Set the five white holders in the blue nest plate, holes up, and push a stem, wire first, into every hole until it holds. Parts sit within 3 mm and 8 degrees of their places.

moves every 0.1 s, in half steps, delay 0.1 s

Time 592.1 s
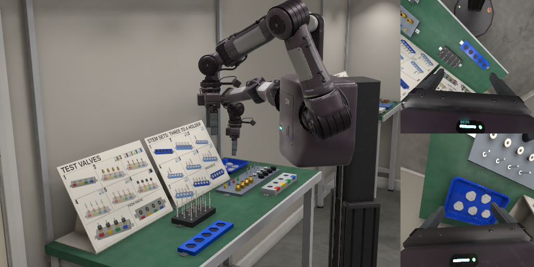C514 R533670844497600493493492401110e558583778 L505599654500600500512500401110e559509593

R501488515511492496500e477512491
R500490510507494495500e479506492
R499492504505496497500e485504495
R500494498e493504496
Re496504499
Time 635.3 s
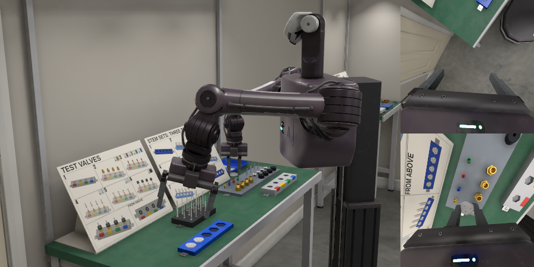C514 R528669751499600501600501493030e593572778 L486625542476596512597524499110e576557523

R495500395498488500500
R495500395500488500500
R494500397500486500500
R495500395498486500500
R493500394498488500500e365530471
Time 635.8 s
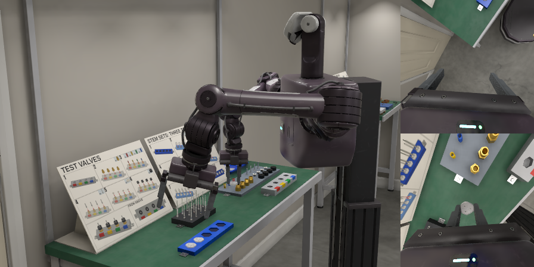C514 R526669722500600500600500507030e569578780 L486625542476596512597524499110e576557523

R488498398500488500500e358524455
R486498397500488500500e356514434
R485500395498488500500e362498415
R478498396498486500500e373476401
R475498399500486500500e385462391
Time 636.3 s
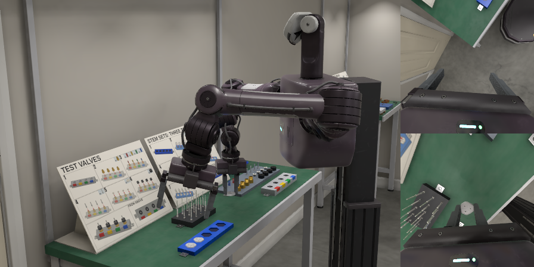C514 R522669693500600500598500518030e531582766 L486626542476596512597524499110e576557523

R473498401500486500500e406454381
R469500402498488500500e428448383
R465498403498488500500e447468389
R462498405498486502500e461494398
R462500407498486502500e470500404
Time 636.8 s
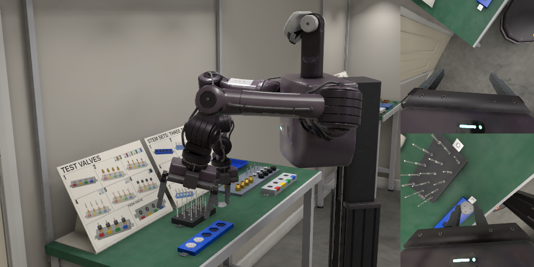C514 R512669665500600500595499531030e506571734 L486626542476596512597524499110e577557523

R460504406498488500500e478506408
R461514409498488500500e485512405
R469528422500486502500e490522416
R475540440500486502500e496526430
R487546465498488502500e498532459
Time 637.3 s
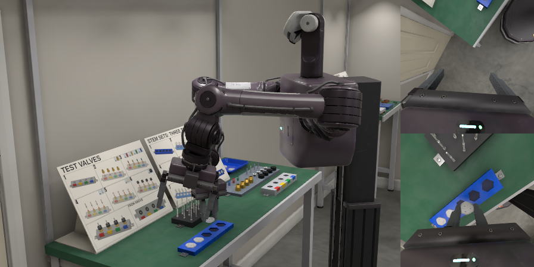C514 R502673642500600500591499541030e500573709 L486625542476596512597525499110e577557523

R493540486498488502500e500532480
R498528500e500526490
R502516502e501514496
Re500506498
hold
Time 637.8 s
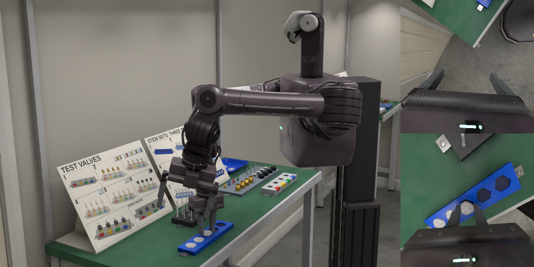C514 R500682637500600500587500548030e500580703 L486625542476596512597525499110e577557523

R502500502
hold
hold
R502498502
R501498504
R501498506
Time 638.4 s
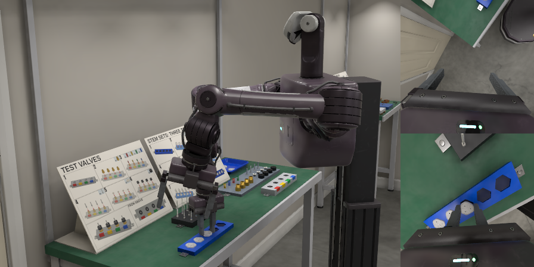C514 R500683637500600500588500548030e500580703 L486625542476596512597525499110e577557523

hold
hold
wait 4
R502500502500498500500
R502502502
R502502502
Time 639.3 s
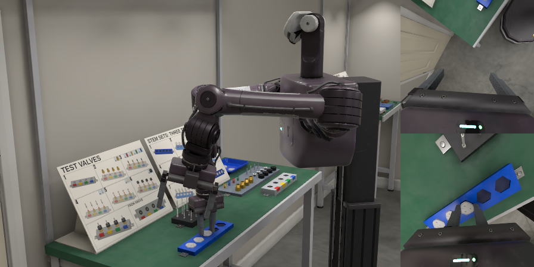C514 R500683637500600500587500549030e500580703 L486625542476596512597525499110e577557523

R502502502
R502504502
R502506502
hold
hold
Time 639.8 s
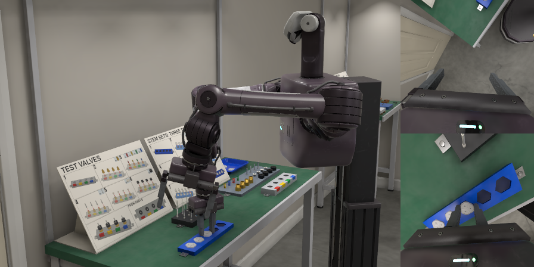C514 R500683637500600500587500549030e500580703 L486625542476596512597525499110e577557523

R502500502
R502496502
hold
R502496502
hold
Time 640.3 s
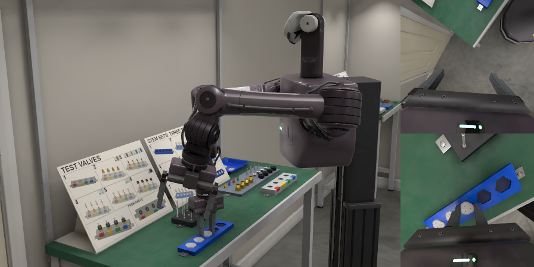C514 R500683637500600500587500549030e500580703 L486625542476596512597524499110e577557523

hold
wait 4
R502500502
R502502502
R502504502
R502504502
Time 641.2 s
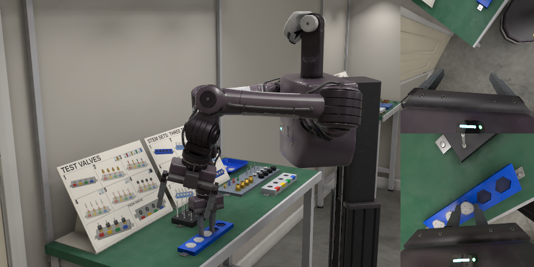C514 R500683637500600500587500549030e500580703 L486625542476596512597525499110e577557523

R500502502
R500502502
R502500502
hold
hold
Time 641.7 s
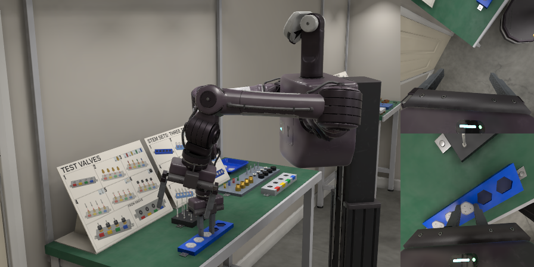C514 R500684637500600500587500549030e500581703 L486625542476596512597525499110e577557523

R502498502500500500510
R502498502500500500506
hold
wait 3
R502492502
R502480502
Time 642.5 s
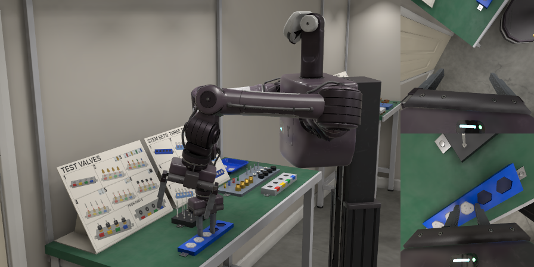C514 R500684637500600500587500549036e500581703 L486625542476596512597525499110e577557523

R506464511500500500503
R515450527500502500500
R524452552500506500500
R533466578500506500500
R538482593500504500500
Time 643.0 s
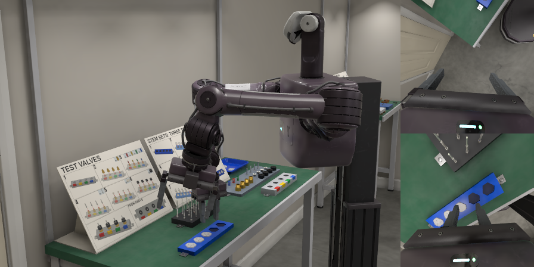C514 R503673645500600500588500547039e500575711 L486625542476596512597525499110e577557523

R540494596500504500500e518488583
R538498595500506498500
R535498597500506498500
R533500599500506500500
R529500600
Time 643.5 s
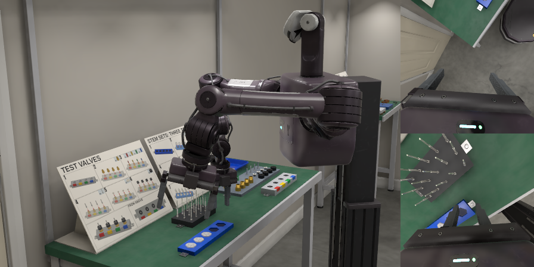C514 R513672672500600500591500542039e507573737 L486626542476596512597524499110e577556522

R526500601502504500500
R524500603502506500500
R522500602500506500500
R520500602500506500500
R518500602500506500500
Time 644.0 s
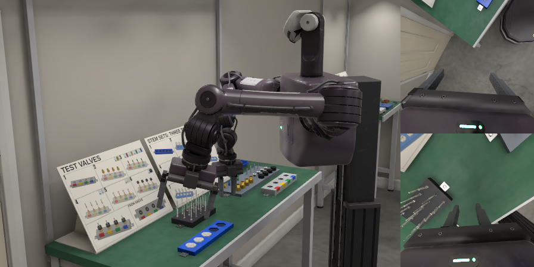C514 R520672700500600500593500538039e529574765 L486625542476596512597525499110e577556522

R518500602
R519500600500504500500e638530544
R519500600500506498500e633530527
R519498600502506500500e622516512
R518498602502506500500e606498501
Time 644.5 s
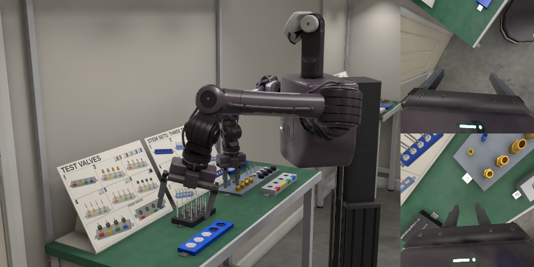C514 R525672728500600499594500533039e568581780 L486625542476596512597525499110e576557523

R520500604502506500500e587480493
R516500601500506500500e569470490
R516500601500506500500e558472487
R516500601502504500500e547484489
R516498601502504500500e537492489
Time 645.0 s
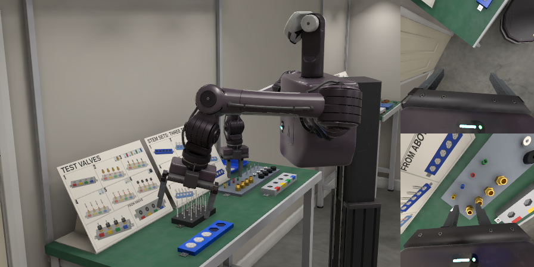C514 R530672757500600500596500528039e593576778 L486625542476596512597524499110e576557523

R512498600500506502500e524498491
R508500602500506500500e511500496
R502498602502506500500e496498501
R498500600502506500500e489500504
R494500601
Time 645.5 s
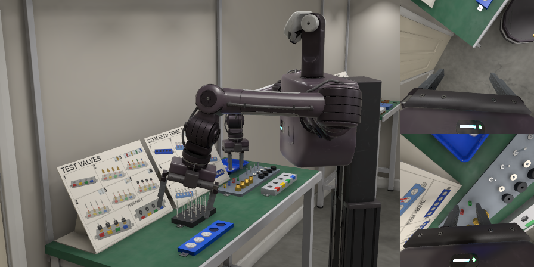C514 R531672785500600500597500523039e600575777 L486625542476596512597525499110e576557523

R490498600502504500500
R484498599502506500500
R480498598500506500500
R476498597500506500500
R474498597502506500500
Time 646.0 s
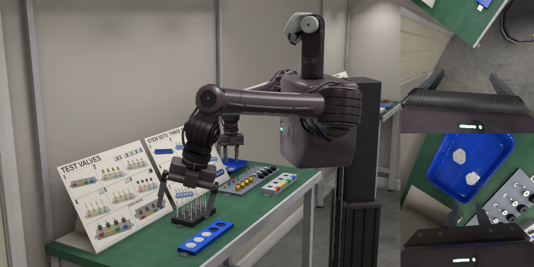C514 R527672814500600499598500518039e588575779 L486625542476596512597525499110e576557523

R474498597502506500500
R476506589502506500500
R481518574502506500500
R487524553502504500500
R492524527502504500500e440520484
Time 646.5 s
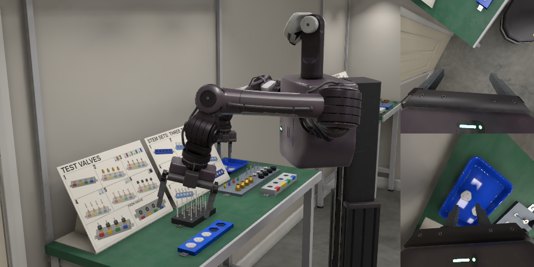C514 R521675837500600499599501513039e563580780 L486625542476596511597524499110e576557523

R498520508502504500500e473508492
R502508500
hold
hold
hold
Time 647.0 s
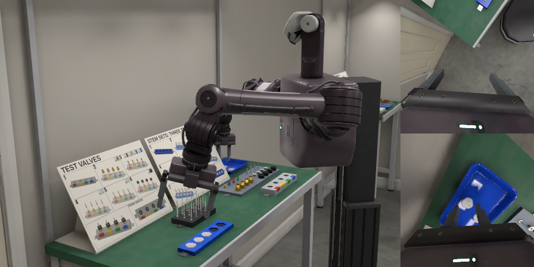C514 R520678840500600500599500511039e555583778 L486625542476596512597525499110e576557523

hold
hold
R503496495
R503496495
hold
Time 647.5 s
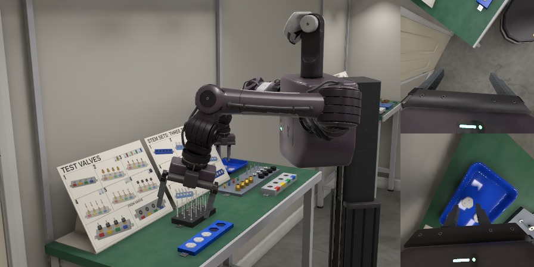C514 R520678839500600500599501511039e556583778 L486625542476596511597524499110e576557523

hold
R500512498
R502526498
R502528498
R502524500
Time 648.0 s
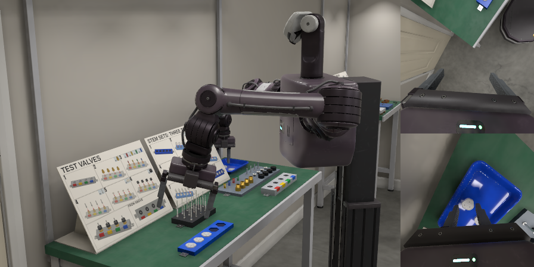C514 R520682839500600500599500511039e555584778 L486625542476596512597524499110e576557523

R502518498
R503510496
R502502498
hold
hold
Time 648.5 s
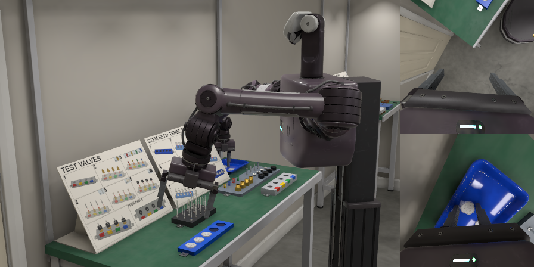C514 R520686839500600500599500511039e553587777 L486625542476596512597524499110e576557523

R502498498500502500461
hold
hold
hold
hold
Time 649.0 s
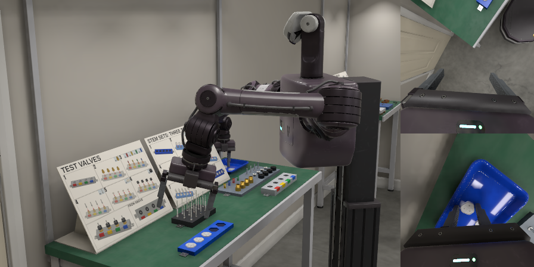C514 R520686840500600500599500510037e553587777 L486625542476596512597524499110e576557523

hold
hold
hold
R503478496
R503456495
R507438487500502500500
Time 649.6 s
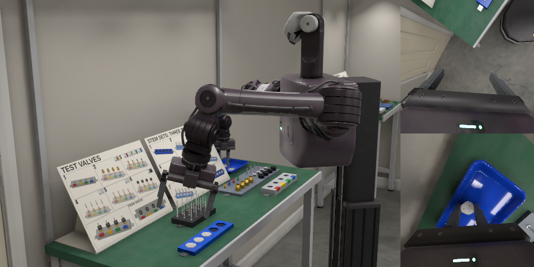C514 R520683839500600500599500510031e554586777 L486625542476596511597524499110e576557523

R513432474500506500500
R524444454500508500500
R532460435500508500500
R533476419500508500500
R529490408498508500500
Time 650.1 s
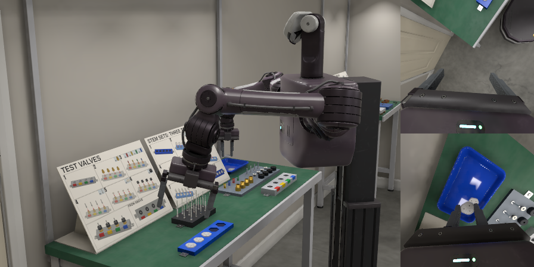C514 R525669828500600501600500504031e575577781 L486625542476596511597525499110e576557523

R523498398498508500500e565476491
R515498395498510500500e551470490
R509500394498510500500e538486491
R503500394498508500500
R499500396498508500500
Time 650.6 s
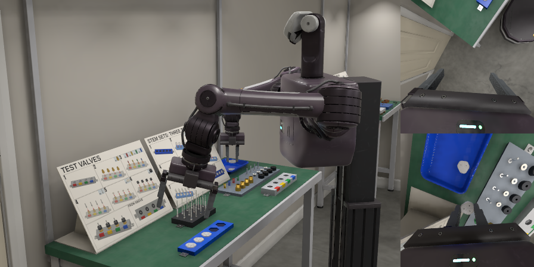C514 R529669800500600501600500495031e593572778 L486625542476596512597524499110e576557523

R497500395498508500500
R495498395498508500500
R495498395500508500500e493508503
R495500395500508500500e487514505
R494500397498510500500e476514507
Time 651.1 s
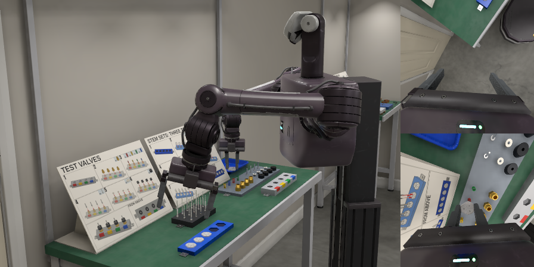C514 R527669770500600501599500488031e595572778 L486625542476596512597524499110e576557523

R494500397498510500500
R494500397500508500500
R494498397500508500500
R496500397498508500500
R496500397498508500500
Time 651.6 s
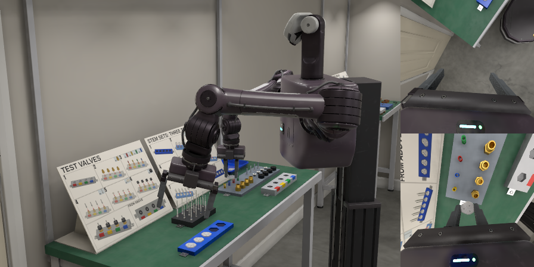C514 R525669744500600501598500480031e584575780 L486625542476596512597525499110e576557523

R492498396500510500500
R490498396500510500500
R490500398498508500500e374516477
R490500398498508500500
R486498399500510502500
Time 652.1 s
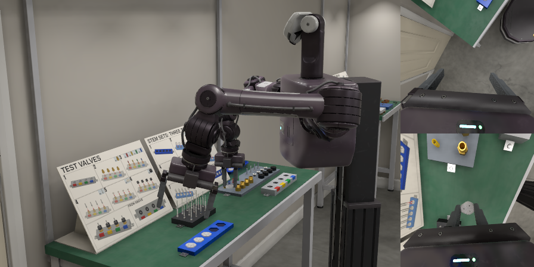C514 R522669712500600500596500471031e555581778 L486625542476596512597525499110e576557523

R486500397500510500500e368500426
R482498398500508500500e373480409
R477498400500508500500e390464400 Le496498501
R477500400498510500500e406456391
R475500401498510500500e424460391
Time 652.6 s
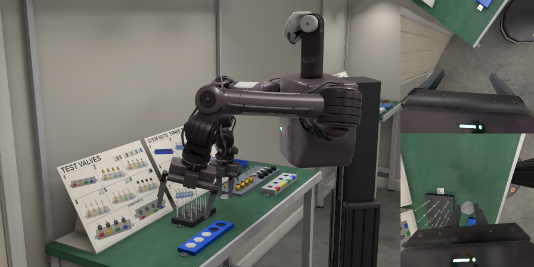C514 R516669684500600501593500463031e519578756 L486625542476596512597524499110e576557523

R475498403498508500500e442478394
R475502403500508502500e452484392
R473510403500508502500e463496392
R477522414498508500500e475514411
R482536429498508500500e484528427
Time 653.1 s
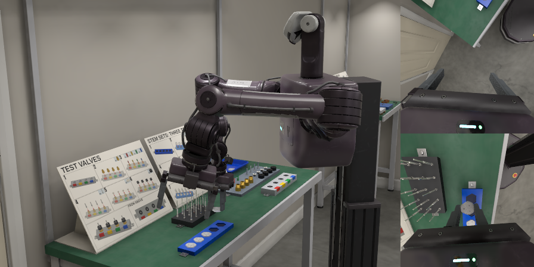C514 R508671656500600501589500455031e503571725 L486626542476596512597525499110e577557523

R487544454498508502500e491532445 Le496496501
R494544478498508502500
R499534494498506502500
R502522502
R502508502
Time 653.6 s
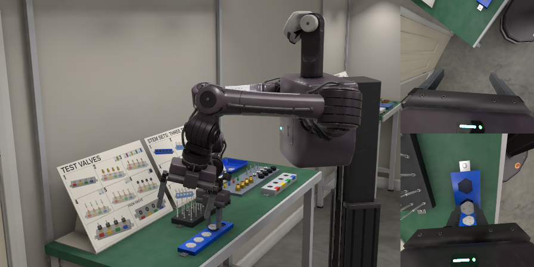C514 R506682647500600500586500449031e500579713 L486625542476596512597524499110e577557523

hold
R502500500
hold
hold
hold
R501498504
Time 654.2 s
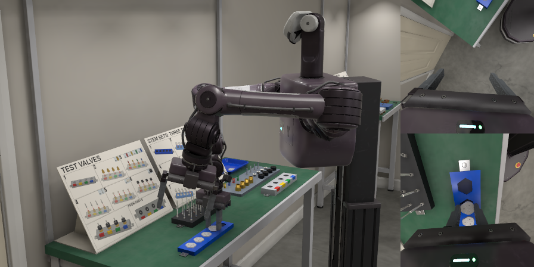C514 R506683647500600500586500449031e500580713 L486625542476596512597525499110e577557522

R501500506
R501500506
hold
hold
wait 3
R504500501500502500500
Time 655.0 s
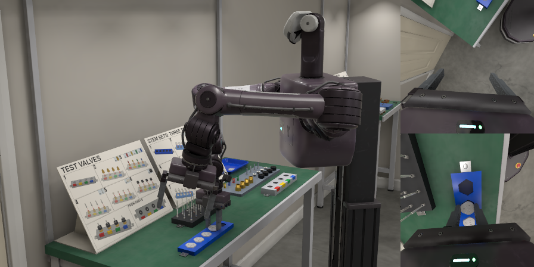C514 R506683647500600500586500449031e501580713 L486625542476596512597525499110e577557523

R504500501500504500500
R504502503
R502502502
R502504502
R502504502
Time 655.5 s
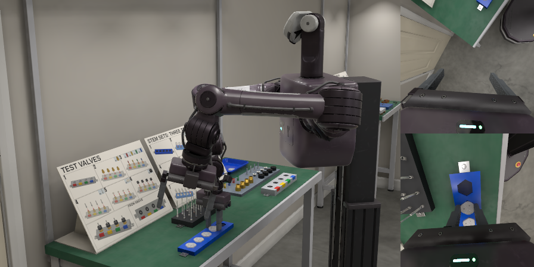C514 R506683647500600500585500448031e500580713 L486625542476596512597525499110e577557523

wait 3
R502498502500500500510
R502498502500500500505
hold
R502500500
R502492500
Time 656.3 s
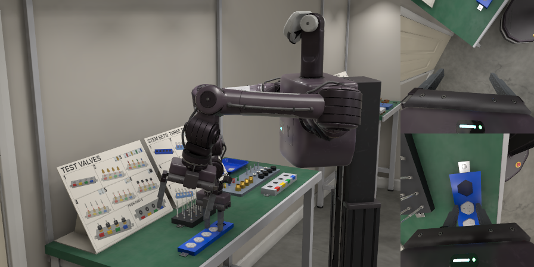C514 R506684648500600500585500448041e501581713 L486625542476596512597525499110e577557523

R504478503
R507464514500498500500
R514452529500492500500
R524454552500490500500e509464549
R538466575500488500503
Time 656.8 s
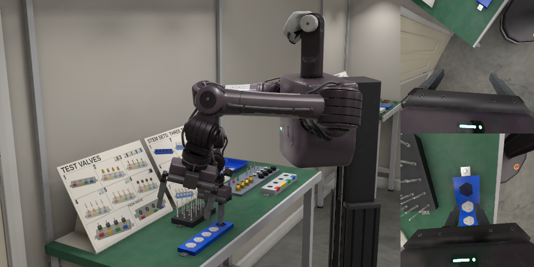C514 R507677650500600500587500450036e501577717 L486625542476596512597524499110e577557523

R543480588500488500500
R544492595500488500500
R539500598502488500500
R535500597502488500500e547490591
R531500598500488500500
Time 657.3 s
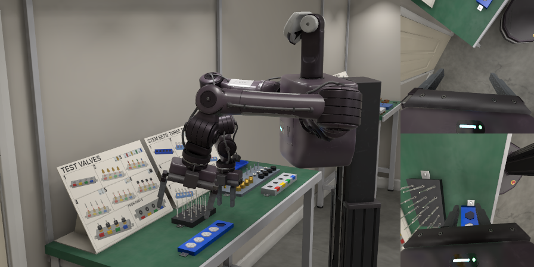C514 R517672671500600500591500459039e509572740 L486625542476596512597525499110e577557523

R527500599500488500500
R524500603500488498500
R520498602500488498500
R518500602502488500500
R516500603502488500500
